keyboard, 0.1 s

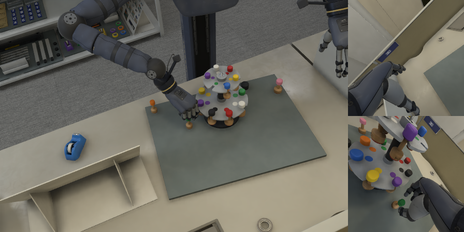R -46 960 787, -1 100 0, 84 1 -54, 18, tips 15 24 124, 16 70 126, 6 43 74, -10 40 66, -21 39 60. L 405 743 784, 0 100 0, -21 0 98, 96, tips 15 12 123, 21 -106 124, 4 -106 125, -13 -107 122, -28 -104 102. Camera 1045, -8 77 63, 99 10 0

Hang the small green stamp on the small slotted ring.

R> f3
